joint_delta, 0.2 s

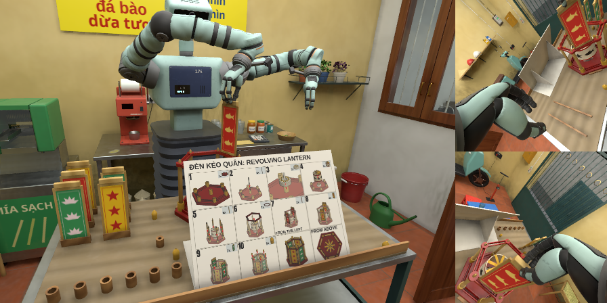R joints 121 15 -94 73 -133 139 -93, 438 35 384, 2 -3 -100, 40 -92 4, 7, tips 13 29 104, 18 49 105, 3 50 105. L joints 36 103 -29 114 124 -62 13, 410 367 350, 0 0 -100, -87 50 0, 29, tips 12 -19 104, 17 -60 106, 3 -60 105. Torso joints 454. Base. Camera 1237 -321 510, -87 38 -33, 39 92 3

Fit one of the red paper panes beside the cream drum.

R494496500499498496506493t501512496i499493497m501497499 L500500500500500501499499t500500500i500500500m500501500 B500500500
